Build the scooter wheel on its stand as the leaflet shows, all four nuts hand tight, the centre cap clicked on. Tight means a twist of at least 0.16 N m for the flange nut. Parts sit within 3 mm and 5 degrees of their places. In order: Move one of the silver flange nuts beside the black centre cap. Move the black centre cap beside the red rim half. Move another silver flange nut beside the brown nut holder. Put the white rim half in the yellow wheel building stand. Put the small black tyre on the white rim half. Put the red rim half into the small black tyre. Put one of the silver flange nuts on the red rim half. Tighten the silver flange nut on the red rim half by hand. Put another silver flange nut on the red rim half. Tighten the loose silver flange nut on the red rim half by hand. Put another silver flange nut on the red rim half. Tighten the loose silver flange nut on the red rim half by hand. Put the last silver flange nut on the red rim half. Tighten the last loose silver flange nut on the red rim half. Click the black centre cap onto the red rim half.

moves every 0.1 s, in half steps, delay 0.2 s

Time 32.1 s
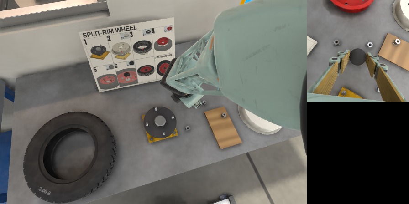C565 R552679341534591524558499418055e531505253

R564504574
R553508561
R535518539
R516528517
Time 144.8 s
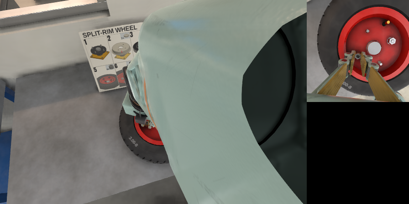C565 R497669307500600501593500463018e521494234

R502502499500580500500
R502502499500578500500
R502502499500578500500
R502502499500580500500
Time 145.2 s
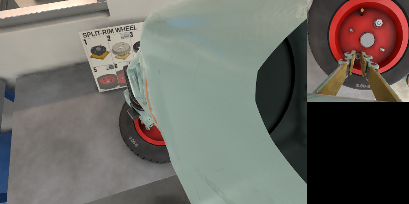C565 R497669307500600500556500417018e520494234

R502502499500580500500
R501502498500578500500
R501502498498578499500
R501502498498578499500
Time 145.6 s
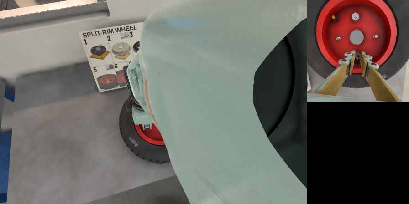C565 R497669307500600500498500400018e520494234

R502502499500578500500
R502502501500580500500
R502502501500582500500
R500502500500564500514
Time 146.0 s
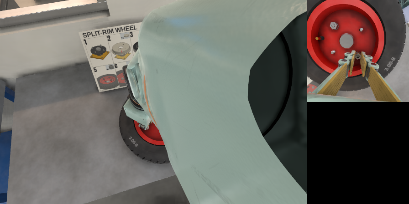C565 R497669307500600500442500418018e520495234

R500502500500530500508
hold
hold
hold
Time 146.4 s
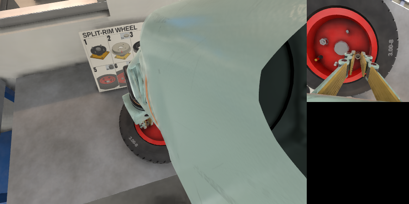C565 R497669307500600500413500451019e520495234

hold
R500498500500482500500
R500498500500448500500
R500500500500426500500
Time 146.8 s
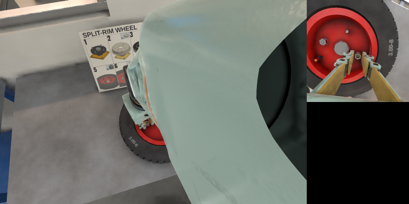C565 R497670307500600500414500449027e520495235

R500502500500420500500
R501500498500420500500
R501500498500420500500
R500500500500420500500
